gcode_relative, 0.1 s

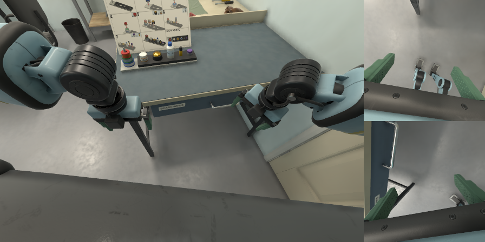R 502 -199 845, 25 8 -97, -64 -74 -22, 110. L 396 188 883, 8 3 -100, 14 -99 -2, 110. Base. Head 6 57. Camera 201 7 1243, 54 5 -84, 10 -100 0

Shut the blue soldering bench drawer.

M2
